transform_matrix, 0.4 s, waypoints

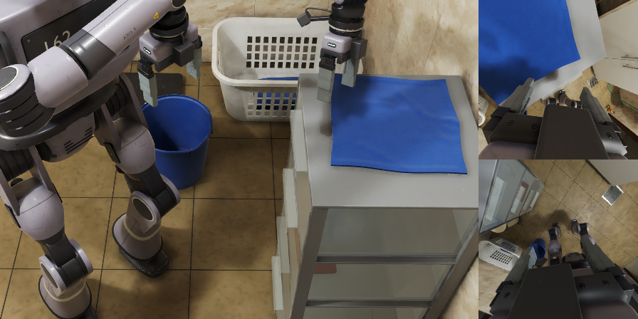R 336 62 440, 0 0 -100, 0 -100 0, 94. L 491 374 328, 21 -25 -94, 10 -96 28, 94. Camera 1005 -475 1258, -43 47 -77, 71 70 3
right matrix: 1.000 0.000 0.001 0.336 0.000 -1.000 0.000 0.062 0.001 0.000 -1.000 0.440; gripper: 0.094
left matrix: 0.973 0.096 0.211 0.491 0.149 -0.956 -0.252 0.374 0.178 0.277 -0.944 0.328; gripper: 0.094

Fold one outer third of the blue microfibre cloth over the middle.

left matrix: 0.970 -0.068 0.233 0.569 -0.067 -0.998 -0.011 0.308 0.234 -0.005 -0.972 0.293
